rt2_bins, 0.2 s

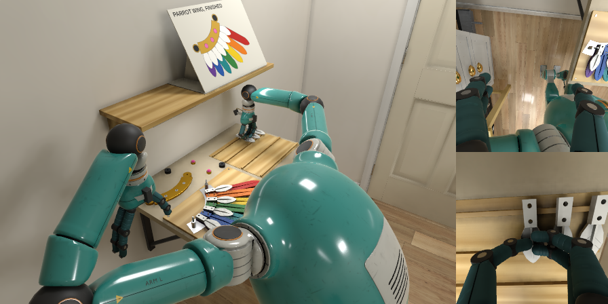R 535 -537 15, 3 1 -100, -3 -100 -1, 0, tips 0 -8 130, 12 7 131, -12 7 131. L 299 288 235, 0 0 -100, 0 -100 0, 126, tips 0 75 145, 12 -74 147, -12 -74 147. Base. Camera -172 605 774, 50 -69 -53, -82 -58 -2

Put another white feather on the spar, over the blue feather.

0 128 128 130 128 128 128 255 128 129 127 128 127 127 128 127 127 128 128 128 128 128 128 0 128 128 128 128 128 128 128 128 128 128 128 128
